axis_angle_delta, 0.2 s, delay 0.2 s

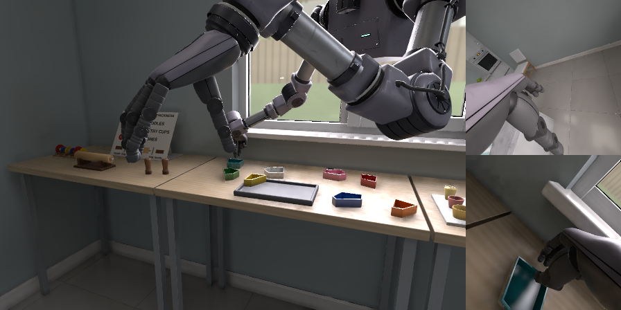R 251 -727 60, 0 0 -100, -46 -89 0, 18, tips 15 30 124, 22 63 125, 5 63 125, -11 40 66, -27 38 59. L 592 425 352, 0 0 -100, -100 0 0, 96, tips 15 12 123, 26 -105 124, 5 -106 125, -16 -106 122, -40 -102 103. Base. Camera 614 804 429, -21 -95 -23, -98 22 -1

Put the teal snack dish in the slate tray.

right position: 0.0 0.0 -0.2; rotation: -0.75 0.15 0.64 0.1; gripper: 1.8; thumb: 0.0 0.0 0.0; index: 0.0 0.0 0.0; middle: 0.0 0.0 0.0; ring: 0.0 0.0 0.0; little: 0.0 0.0 0.0
left position: 0.0 0.0 0.0
base: 0.0 0.0 0.0
